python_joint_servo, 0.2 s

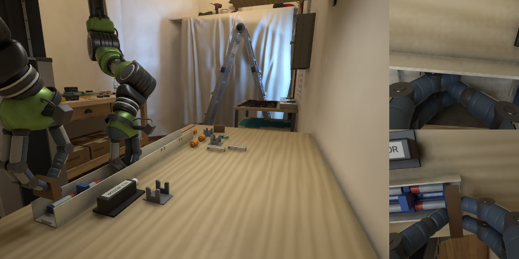R joints 19 -3 92 38 -102 73, 417 -270 83, 0 0 -100, 2 -100 0, 8, tips 0 -12 144, 12 13 146, -12 13 146. L joints -33 5 71 40 -58 107, 414 -66 16, 0 -1 -100, 2 -100 1, 0, tips 0 0 142, 12 -2 144, -12 1 144. Torso joints 826. Base. Camera 781 -494 246, -37 90 -22, 93 38 0
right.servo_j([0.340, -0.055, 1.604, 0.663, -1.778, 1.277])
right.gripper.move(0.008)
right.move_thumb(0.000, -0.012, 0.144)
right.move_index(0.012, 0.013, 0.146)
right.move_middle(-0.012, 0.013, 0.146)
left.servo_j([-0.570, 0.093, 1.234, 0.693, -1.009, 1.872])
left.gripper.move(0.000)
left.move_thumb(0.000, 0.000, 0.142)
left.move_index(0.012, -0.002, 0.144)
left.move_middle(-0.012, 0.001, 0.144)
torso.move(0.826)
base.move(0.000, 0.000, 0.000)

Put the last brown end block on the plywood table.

right.servo_j([0.331, -0.028, 1.580, 0.666, -1.777, 1.287])
right.gripper.move(0.000)
right.move_thumb(0.000, 0.005, 0.136)
right.move_index(0.012, -0.003, 0.139)
right.move_middle(-0.012, -0.004, 0.139)
left.servo_j([-0.570, 0.098, 1.207, 0.698, -0.993, 1.858])
left.move_thumb(0.000, -0.018, 0.130)
left.move_index(0.012, 0.011, 0.137)
left.move_middle(-0.012, 0.016, 0.136)
